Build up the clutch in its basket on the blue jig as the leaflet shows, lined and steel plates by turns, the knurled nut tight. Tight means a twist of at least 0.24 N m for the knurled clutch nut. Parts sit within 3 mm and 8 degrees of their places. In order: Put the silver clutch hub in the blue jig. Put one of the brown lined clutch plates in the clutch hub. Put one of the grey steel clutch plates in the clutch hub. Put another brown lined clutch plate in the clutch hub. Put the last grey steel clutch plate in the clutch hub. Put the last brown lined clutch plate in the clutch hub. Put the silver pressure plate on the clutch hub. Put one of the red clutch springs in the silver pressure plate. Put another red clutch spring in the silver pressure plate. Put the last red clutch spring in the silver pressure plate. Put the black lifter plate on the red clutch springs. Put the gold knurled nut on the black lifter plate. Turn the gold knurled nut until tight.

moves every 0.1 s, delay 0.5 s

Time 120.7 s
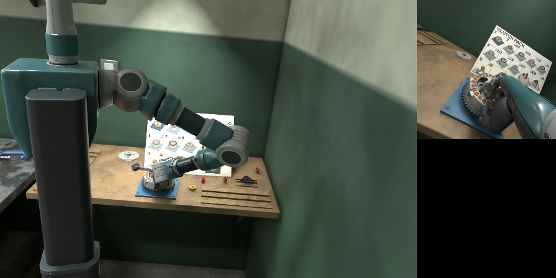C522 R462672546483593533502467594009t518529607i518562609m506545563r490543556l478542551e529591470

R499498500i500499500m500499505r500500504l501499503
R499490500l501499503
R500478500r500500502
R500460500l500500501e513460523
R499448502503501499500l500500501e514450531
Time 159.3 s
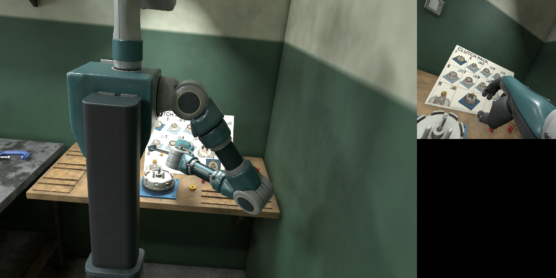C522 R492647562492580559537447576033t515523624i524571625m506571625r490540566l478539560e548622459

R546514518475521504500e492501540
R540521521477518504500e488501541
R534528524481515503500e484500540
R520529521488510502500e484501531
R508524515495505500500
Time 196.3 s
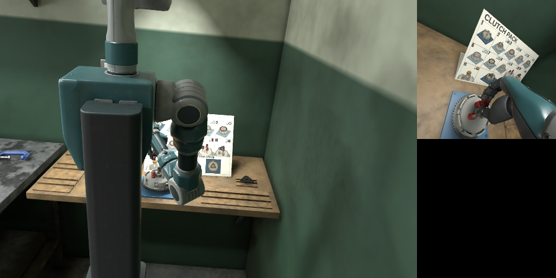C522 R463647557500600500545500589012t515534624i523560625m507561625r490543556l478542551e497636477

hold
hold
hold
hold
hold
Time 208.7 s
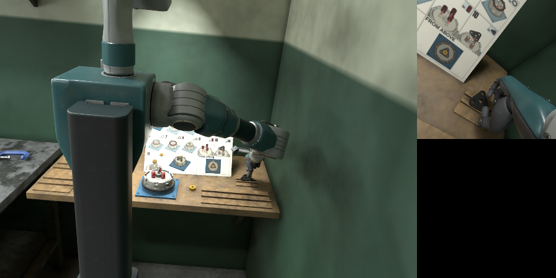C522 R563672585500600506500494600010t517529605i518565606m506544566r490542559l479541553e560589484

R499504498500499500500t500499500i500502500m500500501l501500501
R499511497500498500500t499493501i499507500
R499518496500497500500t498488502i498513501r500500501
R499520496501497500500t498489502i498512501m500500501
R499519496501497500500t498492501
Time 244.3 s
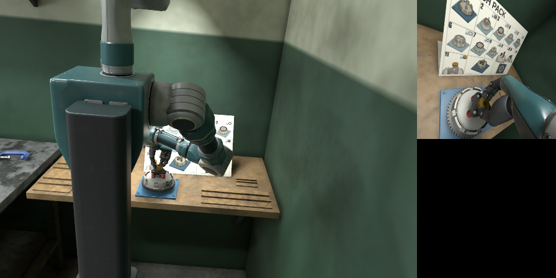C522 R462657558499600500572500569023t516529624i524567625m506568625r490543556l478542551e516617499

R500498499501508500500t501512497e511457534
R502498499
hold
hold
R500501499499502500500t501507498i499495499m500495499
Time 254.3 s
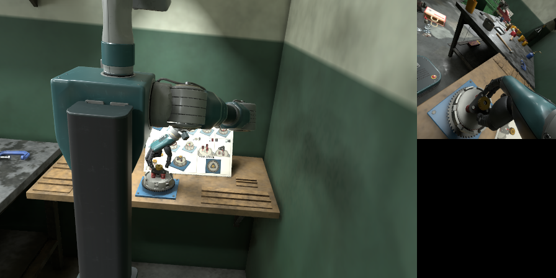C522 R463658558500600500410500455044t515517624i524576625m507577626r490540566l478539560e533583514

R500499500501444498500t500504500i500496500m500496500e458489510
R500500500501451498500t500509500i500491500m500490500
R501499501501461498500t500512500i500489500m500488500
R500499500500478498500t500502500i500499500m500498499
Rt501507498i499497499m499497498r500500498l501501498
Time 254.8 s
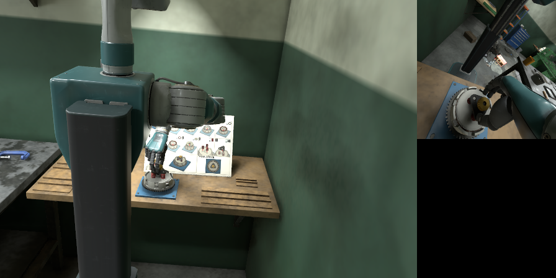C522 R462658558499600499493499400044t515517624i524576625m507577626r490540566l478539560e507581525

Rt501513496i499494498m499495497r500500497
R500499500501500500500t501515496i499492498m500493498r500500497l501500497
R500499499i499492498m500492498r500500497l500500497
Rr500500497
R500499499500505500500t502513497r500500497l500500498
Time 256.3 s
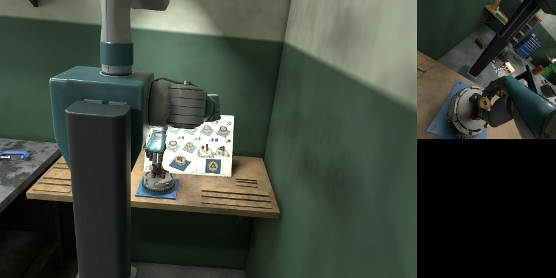C522 R462659558501600500469500405024t514528624i523567625m506567625r490541557l479541552e512581523

R499500499501549501500e533487483
R500500499501543501500
R500500499501538500500e515477496
R500500499501531500500
R500499499501526500500e503478503
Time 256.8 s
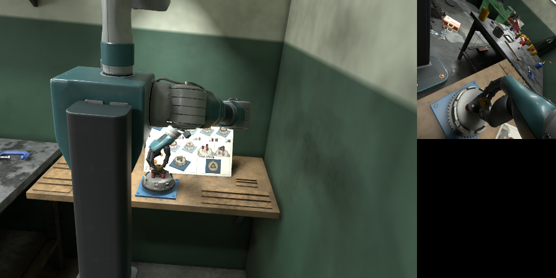C522 R463658558501600500403501478024t515528624i524567625m506567625r490542556l478542551e538580512

R499500499501523500500
R499500498500523500500e502497499
R499500498500525500500
R498500498500531500500t500513496i499492498r500501500
R498500498501537500500
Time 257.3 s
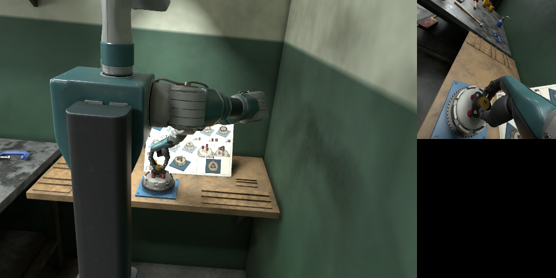C522 R463658558500600500408500540024t516529624i524568625m506566625r490542556l478542551e544570510

R498500499501543500500
R498500499501549500500e485534498
R498499499501555500500
R498499499501558500500e464529511
R497499499501558499500
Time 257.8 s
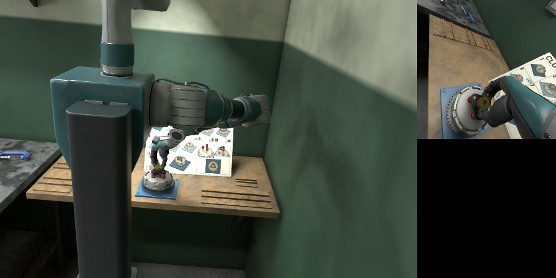C522 R463658557500600499445501584024t515528624i524567625m506566625r490543556l478542551e547578506

R497499500501558499500e452526513
R497499499501555499500
R498499499500549499500t503515496i499495499
R498499499500538499500t502509498i500497499m500496498e467513504
R498499499500522499500t501501500i500499500m500499500
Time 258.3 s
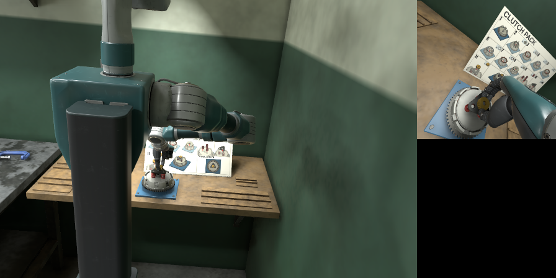C522 R463658557499600500530501595024t514527624i524566625m506566625r490543556l478542551e533594509

R498499499500503500500t500499500i500501500m500501500
R498499499499482500500t501498500m500501500
R499499499499465500500t501498500i500502500m500502500
R499500499499453499500t500497500i500502500m500502500e539479497
R500500498499446499500t500494500i500507500m500508500r500498502l500499502
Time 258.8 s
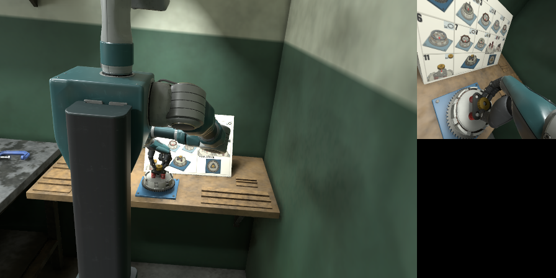C522 R462659558500600501587499549025t513527624i524566625m506566625r490543556l478542551e515603512

R500500498499443500500t501494500r500499504l500499503
R500500498499442500500i500505500r500497504l501498506e545471487
R500500499499442500500r500499505l501499503
R499499499499444501500r500500504e530466493
R499499499499450501500t501499501r500500504l500500502
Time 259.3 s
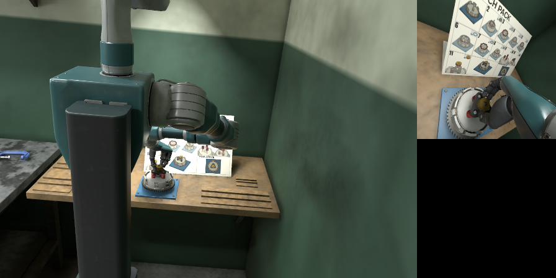C522 R462658558501600500542500591034t513522624i524571625m506571625r490542556l478542551e529596510

R500499500499455501500r500500502
R500499500499462501500r500500502e499463512
R499498501500471501500r500500502l500500502
R499498500500477501500
R500499500500479500500
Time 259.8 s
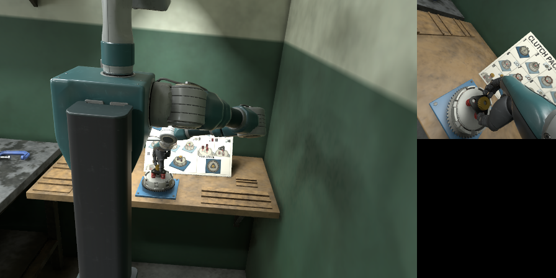C522 R462658557501600500447501585043t514518624i524575625m506576625r490541563l478540556e546580506

R500499501500479500500
R498500499500477500500l501499501e501520496
R497500497499472500500e502538491
R499499497499466500500e496543492
R499499499499462500500e486537498
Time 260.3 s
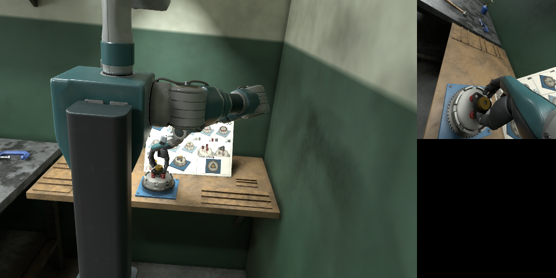C522 R463658558500600500411500546043t515517625i524576625m506576625r490540566l478540559e543565512

R498500499500455500500
R498500499500448500500
R498499499500443500500
R498500499499442499500e445500525
R498499500500442499500
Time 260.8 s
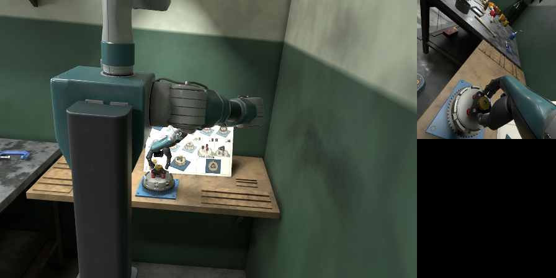C522 R463658558500600500401500487043t515517625i524576625m506576625r490540566l479539560e541580510

R499499500500442498500e443490520
R500499499500442498500
R500498500501443498500t500503500i500498501m500498500e455489512
R500499500501449498500t500509500i500493501m500492500
R501499501501458498500t500512500i500489500m500488500
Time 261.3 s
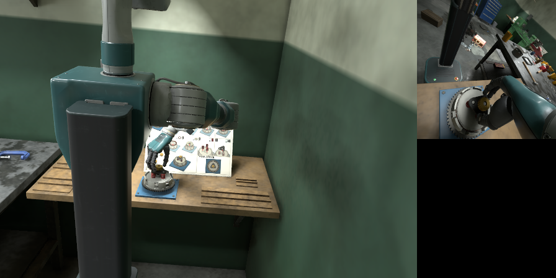C522 R462659558499600500449499414043t515517625i524576625m506576625r490540566l479539560e518583521

R501500500500475498500t500504499i500498499m500498499r500500499l500500499
Rt501509498i499496499m500497499r500500498l500501498
Rt501514496i499493498m500494498r500500497l501500497
R499499499501500500500r500500497l501500497
R499499499t501510498i500495499m500495499r500500497l501500497
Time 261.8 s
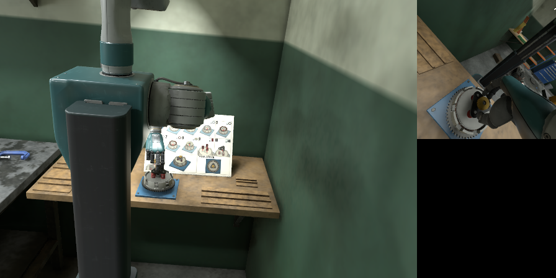C522 R462659558499600500539500408029t515525625i524569626m506568625r490540566l479539560e500579526

Rr500500497
R499499499500502500500m500495498r500500497l500500498
R499499499500514500500r500500497l500500498
R500499499500528500500e508503498
R500499499501542500500r500501497l500501498
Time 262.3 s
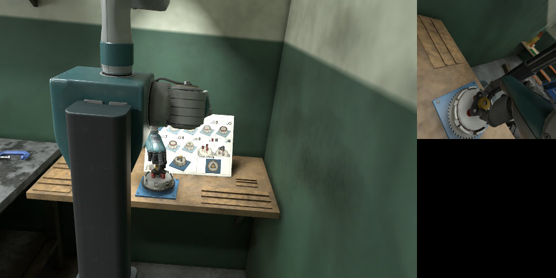C522 R462659558500600500546500411025t515528624i524567625m506567625r490540563l479539556e499578526

R500499499501552500500
R500500498501556501500t502512497i499494499m500494498e540507491
R500500498501557501500t502513496m500493497r500501499l500501499
R499499498501558501500t502515495i499493498m499492497
R499500498501558501500r499501499l500501499e553501480
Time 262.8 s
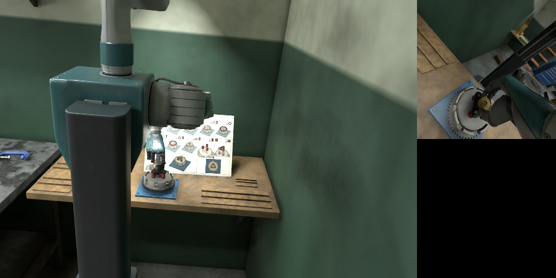C522 R462659558500600500512500401024t515528624i524567625m506568625r490540559l479540553e503580525

R499500499501558501500r499501499
R499499499501556501500m500493498
R499499499501551501500e537490480
R499499499501545500500e524474492
R499499499501539500500t503513496r500501500e511461503
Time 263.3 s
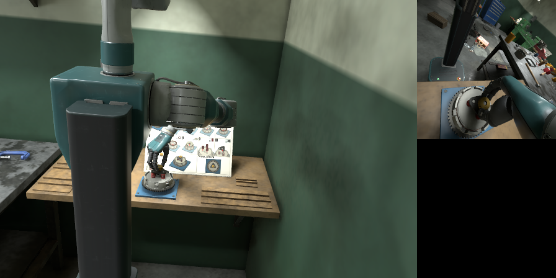C522 R463659558501600500421501438023t515528624i524566625m506567624r490542557l478541551e527582517

R499499500501531500500t503514496e500460509
R500499500501523500500i498493498
R500499499501520500500t501515496
R500499499501519500500i498492498
R499499499500519501500
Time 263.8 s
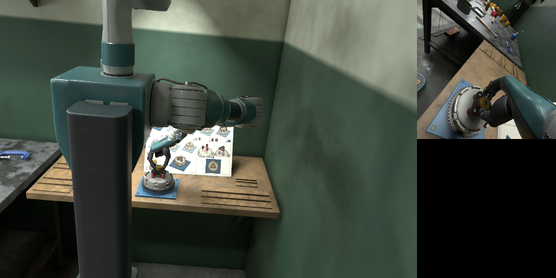C522 R463659558501600500402501521023t515529624i525567625m506567624r490542556l478542551e543572511

R499500499500521500500t500509498i499494499m500496499
R499500499500529500500i499495499
R499500499501537500500
R499500499501543500500t501511497e499537490
R498500500501550500500t501512497i498493498m500495498
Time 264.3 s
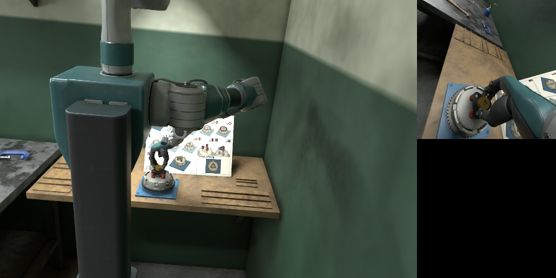C522 R462659557500600499418500558023t516528624i524567625m506566624r490543556l478542551e543563513

R498500500501556500500t501514496i498492498m500494498e475532506
R498499500501558500500t501515496m500494498
R498499500501558499500e458528513
R498499500501558499500t502515496
R498499500501555499500e454523510
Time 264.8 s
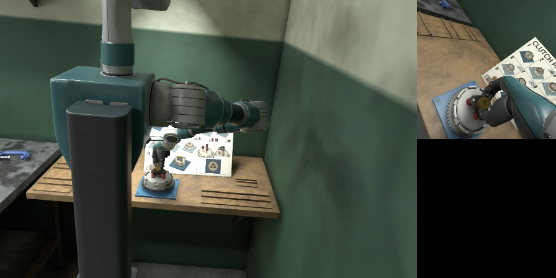C522 R462659557500600499469501595024t515528624i524567625m506567625r490543556l478542551e544582507

R498499500500548499500
R498499499500537499500t502510498i499496499m500497499
R499499499500522499500t501502500i500499500m500499500
R499499499500503499500t500499500i500501500m500501500
R499500499500482500500t500499500i500502500m500501500e513490502
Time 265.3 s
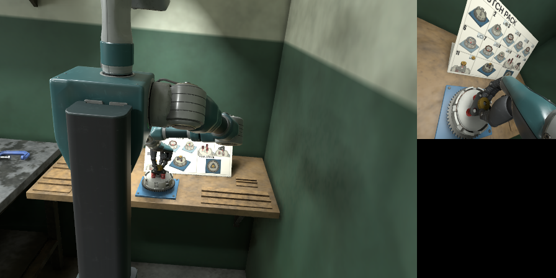C522 R462659557499600500566501576023t514528624i523566625m506566625r490543556l478542551e524597512

R499500499499465500500t501498500i500502500m500502500
R500500499499453500500t500498500i500502500m500502500
R500500499499446499500t500492500i500507500m500507500r500499502l500499502e544477492
R500499499500442500500r500497504l500499503
R499499498499442500500t501495500i500505500m500505500r500498506l501497504e543470488
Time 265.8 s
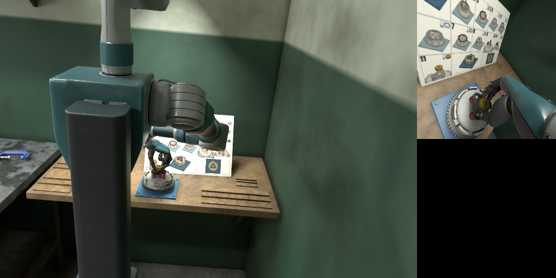C522 R462659558500600500582500557027t514526624i524568625m506568625r490543556l478542551e518600513

R500500498499442500500r500500504l501499505
R499500499499444500500m501501500r500500503e528467493
R500500499499448501500r500500502l500500503
R499499499499453501500r500500502e506460508
R499498500500463501500r500500502l500500502
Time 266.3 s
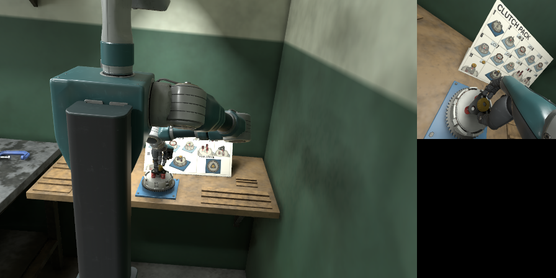C522 R463659557501600499492501600042t515518624i524575625m506575625r490540561l478539555e538588509

R499498501500473501500r500500502
R499499500500479501500
R500499500500482500500e488480511
R500499500500483500500e495496504
R499499499500482500500
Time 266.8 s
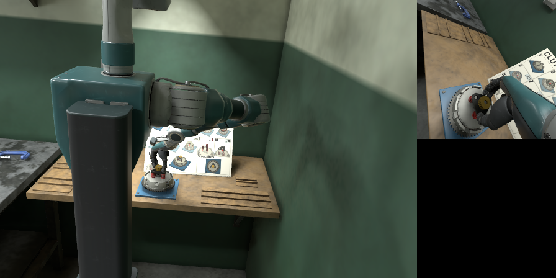C522 R463659557501600500422501563043t515518624i524576625m507576625r490541565l478539559e545570510

R498499498500478500500e507531491
R498500497499472500500e504544489
R499500498499466500500e496545492
R498499499499461500500e484537500
R498500499500453500500
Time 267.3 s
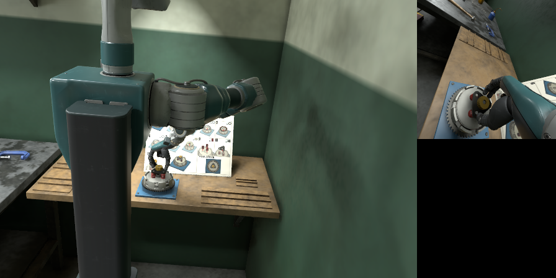C522 R463659558500600500407500537043t515518624i524576625m507576625r490541566l478539560e541563514

R498500499500446500500
R498499499500443500500e450504525
R498499499499442499500
R499499500500442498500
R499500499500442498500e443492519
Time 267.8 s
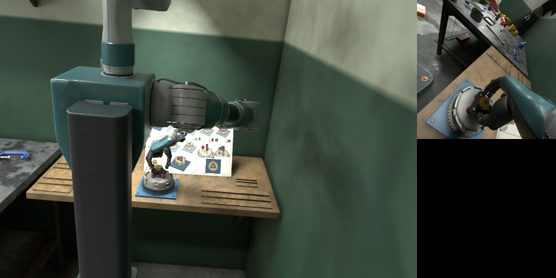C522 R463659558500600500406500465043t515518624i524576625m507576625r490541566l478539560e537582512

R500499500500442498500
R500498501501444498500t500504500i500497500m500496500e458488510
R500499500501451498500t500510500i500491500m500491500
R501499500501461498500t500512500i500489500m500489500
R501499500500478499500t500504500i500498500m500499500
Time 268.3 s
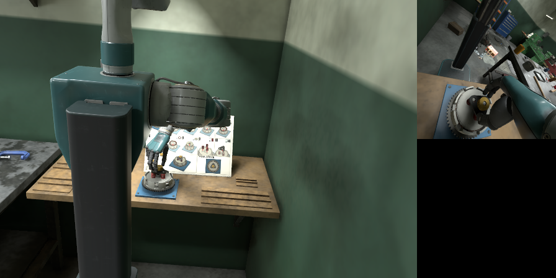C522 R462659557499600500472499404043t515518624i524576625m507576625r490541566l478539560e511582523

Rt501508498i499497499m499497499r500500498l501500498
R500500500t501514495i499494498m499494497r500500497
Rt501515495i499493498m500492497r500500497l501500497
R499499499501500499500t501514496i499492498m500492497r500500497
Rr500500497l501500498
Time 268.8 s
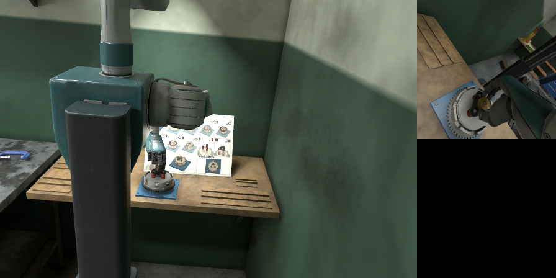C522 R462659558499600500546500411026t515527625i524568626m507568625r490541566l478539560e499578526

R499499499500510500500r500500497l501500498
R500499499500524500500r500500497l500500498
R500499498501539500500e515505498
R500499498501549500500r500501497l500500498
R499499498501555501500e537505493
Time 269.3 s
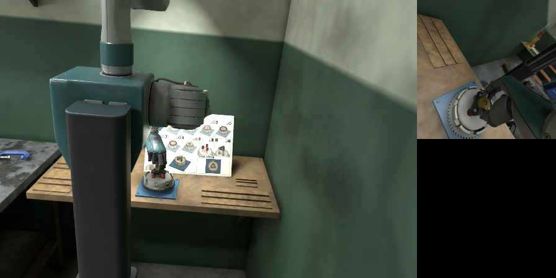C522 R462659558500600500546500411023t515529624i523567625m506567624r490540561l479539556e498578526

R499499498501557501500
R499499498501558501500r500501499l500501499e551504485
R499499499501558501500
R499499499501558501500e552499477
R499500499501557501500r499501499l500501499
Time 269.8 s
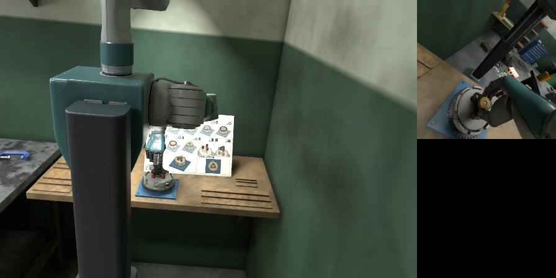C522 R462659558501600500478500402023t515529624i523567625m506567624r490541557l479539553e509581524

R499500499501552501500e539491480
R499499499501544501500e528484487
R499500499501539500500
R500500500501533500500
R500499500501527500500e506478501
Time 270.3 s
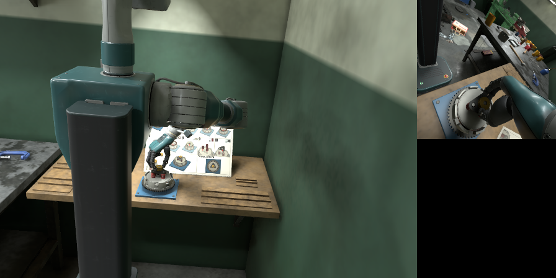C522 R463659558501600499405501469023t515529624i523567625m506567624r490542556l478541552e535581514

R500499500501524500500
R500500499501523500500e500485503
R499500499500522500500
R499500499500525500500
R499500499500532500500
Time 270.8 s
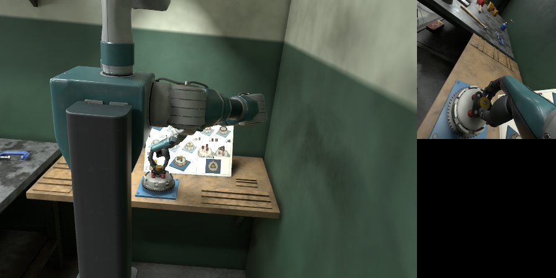C522 R463659557500600500406500534023t516529624i524567625m506567624r490542556l478541551e544571510

R499500499501538500500
R499500500501544499500e494534493
R498499500501551499500t500514496i499492498m500494498r500501500
R498499500502556500500e472531507
R498499500502558500500
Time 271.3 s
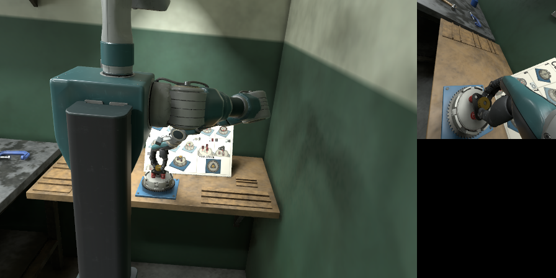C522 R462659557500600499430501572023t515529624i524567625m506566624r490542556l478541551e547575507

R498499500501558500500e457527512
R498499500501558499500
R499499500500554499500
R499499499500547499500e459518506
R499499499500534499500t502508498i499497499m500497499
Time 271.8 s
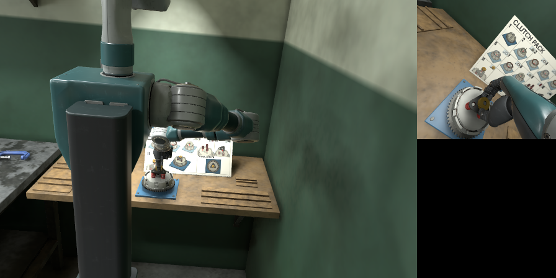C522 R462659557499600500514500599023t514528624i524566625m506566624r490543556l478541551e537592508

R499499499500518499500t501500500i500499500m500499500
R499499499500499500500t500499500i500501500m500501500
R499500498500479500500t500499500i500502500m500502500
R499500499500462500500t500498500i500502500m500502500e531483499
R500500499499451499500t500497500i500503500m500503500
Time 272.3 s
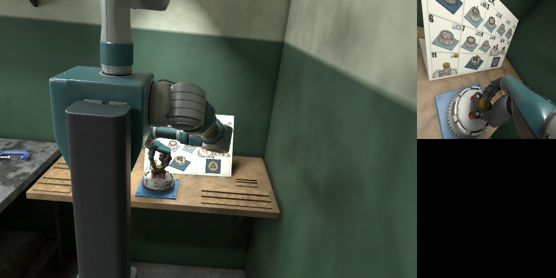C522 R462659558500600500587500550024t513528624i524566625m506567624r490543556l478541551e516603511

R500499499499445499500t501492500i500507500m500507500r500498503l500500502
R500499499499442500500r500499503l500499503e547473489
R500499499499441501500t501495500r500498506l501498506
R500500499499442501500t501498500i500502500r500500504e537467490
R499500498500445501500r500500502l500500503
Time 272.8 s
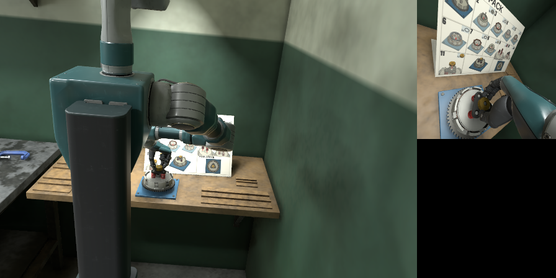C522 R462659558500600500556500583030t513524624i524569625m506569625r490543556l478541551e526598510

R499499499500451501500r500500502l500500502
R499499499499456501500r500500502e505463509
R499498501500464501500r500500502
R499498501500473501500r500500502l501500501
R500499500500478500500
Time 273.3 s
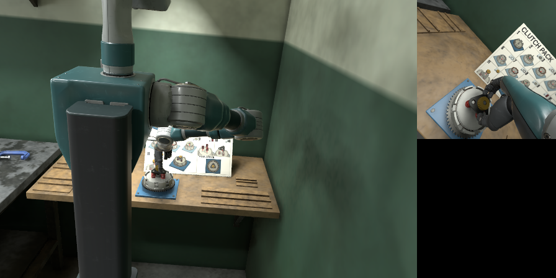C522 R463659557501600500451501587043t515517624i524576625m506576625r490541562l478540557e545583506

R500499500500480500500r500499501
R499499500500480500500r500499501
R498499499500478500500e502521495
R498499498499472500500e503540490
R499500497499466500500e497545491
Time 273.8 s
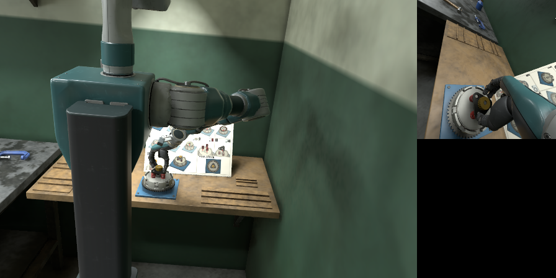C522 R463659557500600500414500552043t515517624i524576625m506576625r490541565l479539559e544567511

R498500498499462500500e486538498
R498500499500455500500
R498499499500448500500
R498499499499443500500
R498499500499442499500e445498525
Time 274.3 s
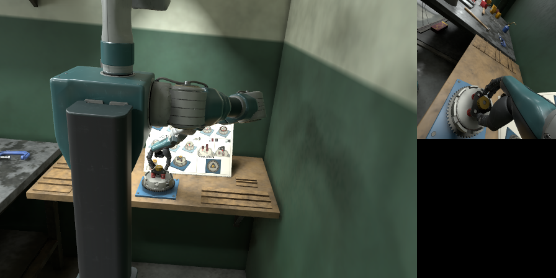C522 R463659558500600500400500502043t515517624i524576625m506576625r490540566l479539559e542576510

R498499500500442499500
R499499500500442499500e444491519
R500500499500442498500
R500498500501443498500t500502500i500498500m500498500e456490510
R500499500501449498500t500508500i500492500m500493500
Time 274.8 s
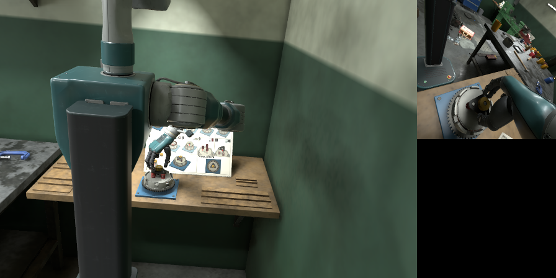C522 R462659558499600500441499420043t515517624i524576625m506576625r490540566l479539559e523584519

R501499501501458498500t500512500i500489500m500489500
R501500500501475498500t500504501i500496501m500496501
Rt501503500i499499500m500499500r500500499
Rt501508498i499497499m500498499r500500497l500500498
R499500500500500499500t502515496i499493498m500494498
